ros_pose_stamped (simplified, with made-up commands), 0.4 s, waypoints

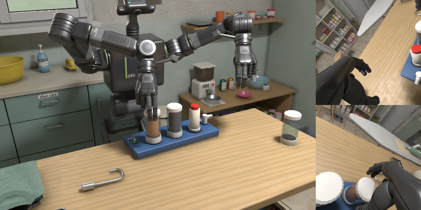R 517 -112 151, 0 0 -100, 92 -40 0, 81, tips 15 -1 124, 24 94 126, 7 95 126, -10 40 66, -22 39 60. L 550 239 213, 0 0 -100, -87 50 0, 60, tips 15 -10 124, 23 -84 126, 6 -84 125, -10 -40 66, -21 -39 60. Camera 1400 -473 576, -85 37 -39, 41 91 -3
right_pose: {position: {x: 0.5174, y: -0.1117, z: 0.1508}, orientation: {x: -0.835, y: -0.550, z: -0.001, w: 0.001}}
right_gripper: {position: 0.0805}
right_thumb: {thumb_x: 0.0148, thumb_y: -0.0009, thumb_z: 0.1244}
right_index: {index_x: 0.0241, index_y: 0.0944, index_z: 0.1256}
right_middle: {middle_x: 0.0066, middle_y: 0.0949, middle_z: 0.1257}
right_ring: {ring_x: -0.0098, ring_y: 0.0401, ring_z: 0.0660}
right_little: {little_x: -0.0215, little_y: 0.0388, little_z: 0.0598}
left_pose: {position: {x: 0.5496, y: 0.2394, z: 0.2132}, orientation: {x: 0.500, y: -0.866, z: 0.001, w: 0.001}}
left_gripper: {position: 0.0596}
left_thumb: {thumb_x: 0.0150, thumb_y: -0.0095, thumb_z: 0.1245}
left_index: {index_x: 0.0234, index_y: -0.0840, index_z: 0.1256}
left_middle: {middle_x: 0.0062, middle_y: -0.0842, middle_z: 0.1254}
left_ring: {ring_x: -0.0100, ring_y: -0.0400, ring_z: 0.0663}
left_little: {little_x: -0.0211, little_y: -0.0393, little_z: 0.0600}

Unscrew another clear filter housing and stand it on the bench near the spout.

right_pose: {position: {x: 0.5182, y: -0.1110, z: 0.1502}, orientation: {x: -0.982, y: -0.190, z: 0.002, w: 0.000}}
right_gripper: {position: 0.0803}
right_thumb: {thumb_x: 0.0149, thumb_y: -0.0011, thumb_z: 0.1243}
right_index: {index_x: 0.0241, index_y: 0.0949, index_z: 0.1256}
right_middle: {middle_x: 0.0066, middle_y: 0.0950, middle_z: 0.1256}
right_ring: {ring_x: -0.0097, ring_y: 0.0396, ring_z: 0.0656}
right_little: {little_x: -0.0210, little_y: 0.0396, little_z: 0.0592}
left_pose: {position: {x: 0.5497, y: 0.2396, z: 0.2127}, orientation: {x: 0.500, y: -0.866, z: 0.001, w: 0.001}}
left_gripper: {position: 0.0599}
left_thumb: {thumb_x: 0.0149, thumb_y: -0.0085, thumb_z: 0.1243}
left_index: {index_x: 0.0234, index_y: -0.0842, index_z: 0.1256}
left_middle: {middle_x: 0.0062, middle_y: -0.0844, middle_z: 0.1254}
left_ring: {ring_x: -0.0107, ring_y: -0.0400, ring_z: 0.0659}
left_little: {little_x: -0.0209, little_y: -0.0394, little_z: 0.0601}
